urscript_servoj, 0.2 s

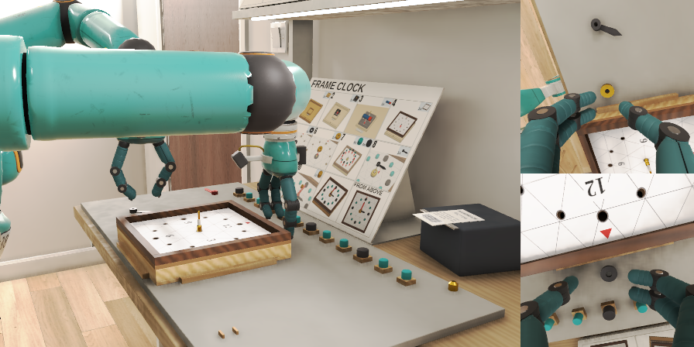R joints 111 34 -75 71 89 -87 -19, 583 -21 39, 0 0 -100, 19 98 0, 59, tips 0 -45 145, 12 31 132, -12 32 133. L joints 126 71 -94 130 -80 74 67, 391 146 85, -1 0 -100, 96 -27 -1, 28, tips 0 23 146, 12 -22 147, -12 -22 146. Torso joints 379. Base. Camera 121 -825 337, 46 86 -22, 88 -47 -1
servoj([1.9367, 0.6018, -1.3155, 1.2358, 1.5516, -1.5258, -0.3306]) # right
rq_move(135) # right
set_thumb([0.000, -0.045, 0.145]) # right
set_index([0.012, 0.031, 0.132]) # right
set_middle([-0.012, 0.032, 0.133]) # right
servoj([2.2056, 1.2403, -1.6431, 2.2651, -1.3987, 1.2918, 1.1778]) # left
rq_move(199) # left
set_thumb([0.000, 0.023, 0.146]) # left
set_index([0.012, -0.022, 0.147]) # left
set_middle([-0.012, -0.022, 0.146]) # left
set_torso([0.379])
set_base([0.000, 0.000, 0.0000])

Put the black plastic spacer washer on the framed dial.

servoj([1.9230, 0.6009, -1.3171, 1.2373, 1.5406, -1.5117, -0.3314]) # right
rq_move(168) # right
set_thumb([0.000, -0.035, 0.133]) # right
set_index([0.012, 0.023, 0.130]) # right
set_middle([-0.012, 0.022, 0.130]) # right
set_base([0.000, 0.000, -0.0001])
